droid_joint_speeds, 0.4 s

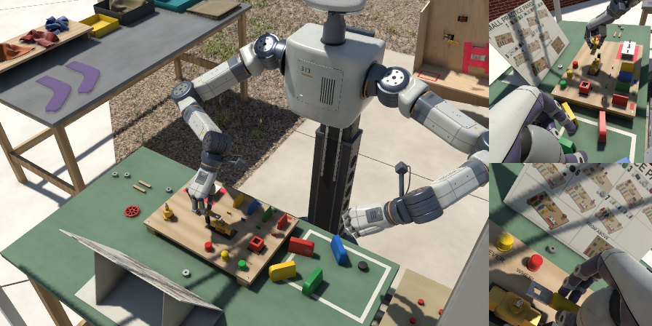R joints 54 43 -68 110 31 -74 63, 567 -152 968, 3 3 -100, 100 1 3, 13, tips 15 31 125, 24 59 126, 6 60 126, -10 43 56, -22 42 51. L joints 62 73 -59 95 124 -74 -24, 470 301 1100, -38 -32 -87, -65 76 0, 14, tips 15 -26 125, 15 -67 126, 7 -43 74, -10 -40 66, -21 -39 59. Torso joints 789. Base. Camera 1294 532 2013, -61 -44 -65, -57 82 -3

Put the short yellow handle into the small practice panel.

[-0.06, -0.02, -0.02, 0.05, -0.08, -0.04, 0.10, 1.00, 0.000, 0.000, 0.000, 0.000, 0.000, 0.000, 0.000, 0.000, 0.000, 0.000, 0.000, 0.000, 0.000, 0.000, 0.000, 0.00, 0.01, 0.00, 0.01, 0.00, 0.00, 0.00, 0.86, 0.000, 0.000, 0.000, 0.000, 0.000, 0.000, 0.000, 0.000, 0.000, 0.000, 0.000, 0.000, 0.000, 0.000, 0.000, 0.000, 0.000, 0.000, 0.000]
